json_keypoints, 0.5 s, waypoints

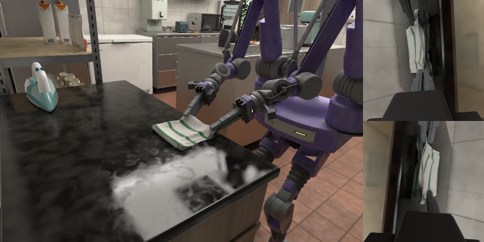R 464 -119 826, 84 29 -46, 47 2 88, 13. L 451 0 827, 86 -23 -45, -47 -2 -88, 3. Camera 918 451 1140, -55 -73 -42, -81 58 4
{"right": {"points": [363.3, -153.9, 881.2, 456.3, -119.0, 811.9, 471.9, -118.4, 841.0]}, "left": {"points": [347.9, 27.6, 881.1, 445.9, 0.2, 816.5, 456.6, 0.6, 836.6]}}

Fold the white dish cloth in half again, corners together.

{"right": {"points": [363.1, -153.9, 880.8, 456.0, -118.9, 811.2, 472.0, -118.4, 841.2]}, "left": {"points": [347.9, 27.6, 881.1, 443.4, 0.2, 811.7, 459.2, 0.8, 841.5]}}
